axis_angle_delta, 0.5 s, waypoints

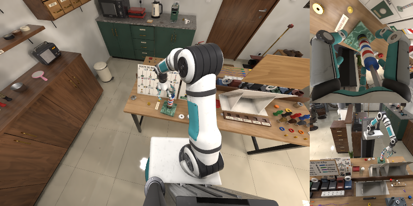R 558 115 193, -7 -22 -97, -46 -86 23, 114, tips 0 -65 147, 61 -20 146, 30 58 146, -32 57 146, -61 -20 146. Base. Camera 13 190 888, 54 2 -84, 3 -100 0

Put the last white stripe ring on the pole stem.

position: 0.0 0.0 0.0; gripper: 12.3; thumb: 0.0 -0.5 0.0; index: 0.5 -0.1 0.0; middle: 1.1 -0.2 0.1; ring: -0.9 -0.1 0.1; little: -0.5 -0.2 0.0
base: 0.0 0.0 0.0
